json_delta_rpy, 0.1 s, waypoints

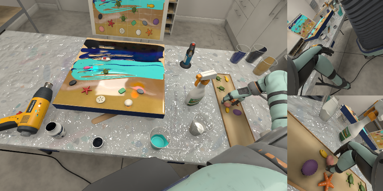R 254 -598 27, 0 1 -100, 52 86 1, 25, tips 12 14 105, 12 65 105, 5 36 62. L 270 517 101, -7 -3 -100, -41 91 0, 81, tips 13 16 100, 18 -95 101, 3 -95 102. Base. Head -25 50. Camera 117 -32 610, 49 -27 -83, -42 -91 5

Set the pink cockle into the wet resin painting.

{"right": {"position": {"x": 0.2, "y": -0.5, "z": -2.3}, "rotation": {"roll": -0.6, "pitch": 0.2, "yaw": 0.8}, "thumb": {"thumb_x": -0.1, "thumb_y": 0.1, "thumb_z": 0.0}, "index": {"index_x": 0.0, "index_y": -0.3, "index_z": 0.0}, "middle": {"middle_x": 0.0, "middle_y": 0.2, "middle_z": -0.9}}, "left": {"position": {"x": 0.2, "y": 0.2, "z": -0.2}, "rotation": {"roll": -0.1, "pitch": 0.1, "yaw": 0.1}, "thumb": {"thumb_x": -0.3, "thumb_y": 0.5, "thumb_z": -0.2}, "index": {"index_x": 0.0, "index_y": -0.9, "index_z": -0.4}}, "base": {"forward": 0.0, "left": 0.3, "turn_left": 0.0}, "head": {"pan": 0.1, "tilt": -0.1}}
